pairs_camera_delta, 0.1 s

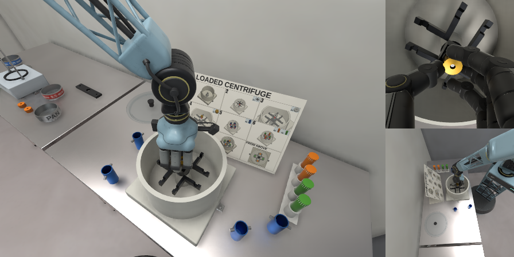R -39 90 545, -1 68 74, -12 73 -67, 20, tips 0 -19 175, 30 4 172, 0 25 179, -30 6 173. Camera 640, 1 -68 -74

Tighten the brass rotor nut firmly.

position x=+3 y=+3 z=-3 rotation rx=+0.0 ry=+0.5 rz=+0.3 grip=-14 thumb thumb_x=+0 thumb_y=+2 thumb_z=-1 index index_x=+0 index_y=-1 index_z=+0 middle middle_x=+0 middle_y=-3 middle_z=-1 ring ring_x=+0 ring_y=-1 ring_z=+0
